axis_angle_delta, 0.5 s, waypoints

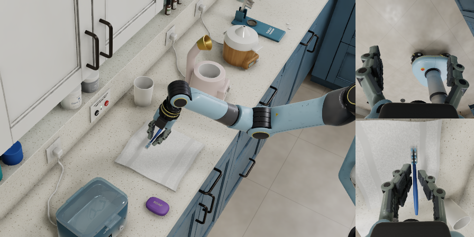R 602 -468 97, 26 -12 -96, 70 -66 27, 12. L 615 241 -24, 0 0 -100, 0 -100 0, 104. Camera 965 681 1430, -25 -65 -71, -96 27 9

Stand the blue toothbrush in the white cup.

right position: 2.9 -5.8 5.1; rotation: -0.18 -0.64 -0.75 34.1; gripper: 0.0
left position: 0.0 0.0 0.0
